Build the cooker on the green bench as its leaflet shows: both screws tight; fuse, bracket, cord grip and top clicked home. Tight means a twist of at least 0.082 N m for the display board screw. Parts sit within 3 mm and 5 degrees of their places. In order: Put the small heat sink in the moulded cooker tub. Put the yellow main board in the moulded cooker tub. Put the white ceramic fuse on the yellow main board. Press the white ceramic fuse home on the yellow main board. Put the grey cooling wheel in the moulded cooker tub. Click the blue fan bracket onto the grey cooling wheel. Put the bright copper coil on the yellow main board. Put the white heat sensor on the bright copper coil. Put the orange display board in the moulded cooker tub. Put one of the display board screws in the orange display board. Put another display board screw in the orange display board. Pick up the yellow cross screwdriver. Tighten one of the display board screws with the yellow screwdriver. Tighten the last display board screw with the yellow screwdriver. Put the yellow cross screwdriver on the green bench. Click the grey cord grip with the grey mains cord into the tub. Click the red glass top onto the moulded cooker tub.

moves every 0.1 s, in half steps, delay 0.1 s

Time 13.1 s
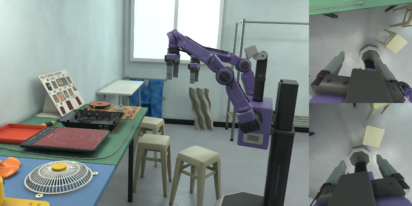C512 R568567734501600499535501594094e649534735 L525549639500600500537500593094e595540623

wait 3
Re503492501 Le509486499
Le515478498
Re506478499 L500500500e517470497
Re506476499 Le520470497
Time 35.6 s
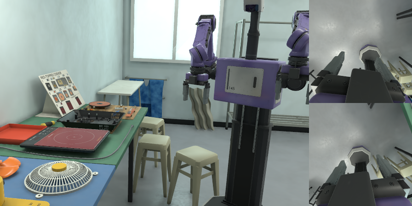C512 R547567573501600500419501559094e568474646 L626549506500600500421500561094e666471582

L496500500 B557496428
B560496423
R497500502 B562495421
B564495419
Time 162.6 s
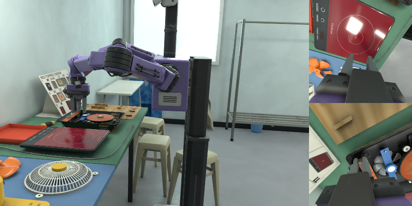C512 R381612679499600500594501466014e449510664 L416583567500600499600500507041e470516503

R504430483500478504500
R511452468501458506500e528452504
R514476451502438511504e527456502
R519492432504416514500e530458495
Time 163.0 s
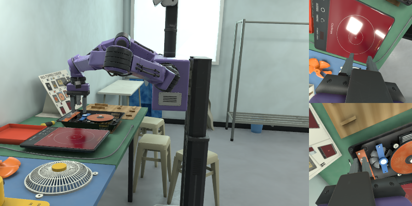C512 R382600677496600500597504478014e454501665 L416583567500600499600500507041e470516503

R524496421503402517500
R526498413503394517500
R526500413504392518503
R525500412504392518500
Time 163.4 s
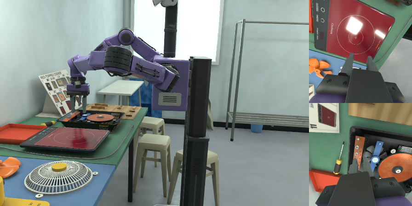C512 R385599665488599498596512526018e459493664 L416583567500600499600500507041e470516503

R524500413504390518504
R524500413503390517500
R525498412503390517504
R527498410504392518500
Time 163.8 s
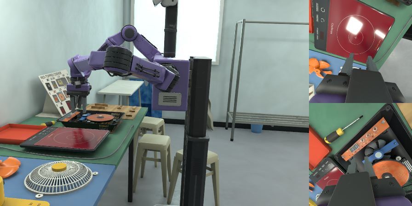C512 R389599647480597489548519586025e462489667 L416583567500600499600500507041e470516503

R527498410503392520503
R528500412503392520500
R529500414503392517504
R531502413503392517500
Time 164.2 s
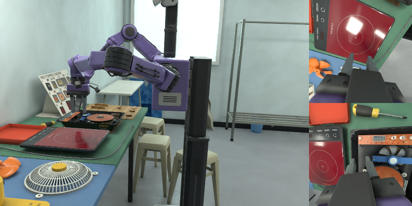C512 R394599631480595478480518596032e460490673 L416583567500600499600500507041e470516503

R532502415504392518504
R534502413503392520500
R533500416502394518503
R528498424502406515500
